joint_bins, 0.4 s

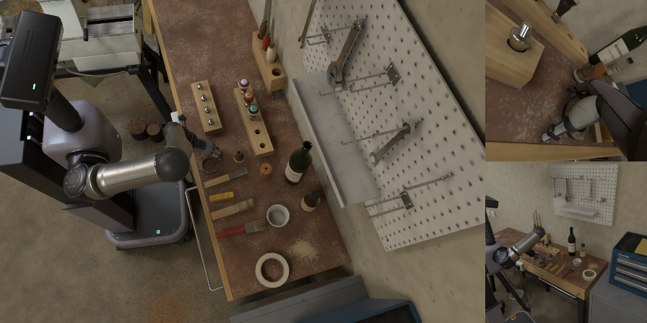R joints 116 8 45 124 58 68 -39, 404 9 13, 0 0 -100, 96 -27 0, 81, tips 13 -10 103, 18 89 104, 3 89 105, -11 90 102. Torso joints 786. Camera 472 -510 1255, 4 35 -94, 99 -13 0

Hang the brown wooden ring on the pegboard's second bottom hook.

137 139 120 140 109 113 112 255 128 128 128 128 128 128 128 128 128 128 128 128 128
